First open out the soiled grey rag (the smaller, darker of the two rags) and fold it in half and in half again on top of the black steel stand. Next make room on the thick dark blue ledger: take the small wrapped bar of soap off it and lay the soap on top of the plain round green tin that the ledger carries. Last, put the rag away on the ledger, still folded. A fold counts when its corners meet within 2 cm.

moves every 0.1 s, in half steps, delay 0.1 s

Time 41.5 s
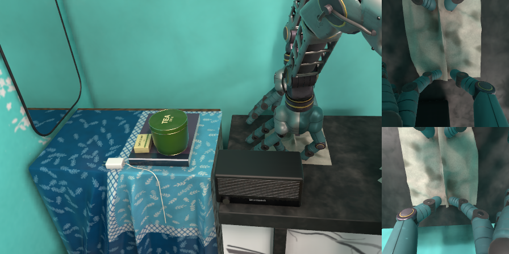C534 R581699540498598482403502524018t500475732i537665706m500521734r463664707e594524490 L572700493507598518597498474020t500528732i537336707m500479734r463339710e563538394

Rt500505500m500495500 Lt500495500m500504500
Rt500506500m500495500 Lt500495500m500504501
Rm500495500 Lt500495500
R497502497t500506500m500495500 Lt500495500m500505500
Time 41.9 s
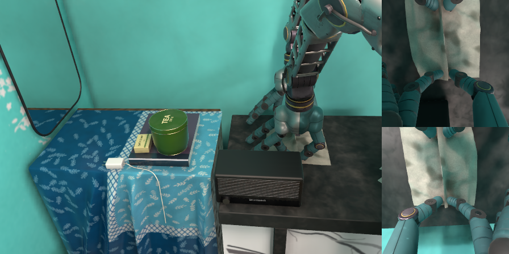C534 R581699540498598482403502524008t500479732i537665706m500515735r463664707e594524489 L572699493507598519597498474012t500524732i537336707m500483735r463339710e563538394

Rt500506500m500495500 L499506496t500495500m500505500
R497504497t500506500m500495500 Lt500495500m500505500
Rt500506500m500495500 Lt500495500m500505500
Rt500506500m500494500 Lt500495500m500505500
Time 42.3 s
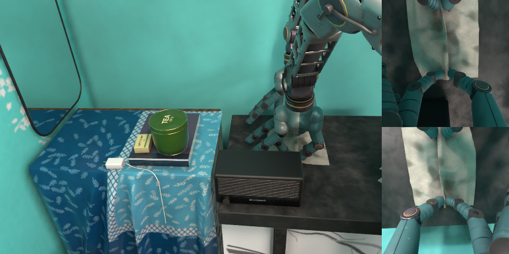C534 R581699540498598482403502524000t500482733i537665706m500511735r463664707e594524489 L572699493506598519597499474003t500520732i537336707m500489735r463339710e563538394

R497504497t500507499 Lt500494500m500506500
R497504497t500506497i500498502m500492496r500499501
Rt500514495i500492507m500482492r500492507 L499506498t500494500
R497504497t500519492i500490508m500474487r500490508 L499506498t500494499
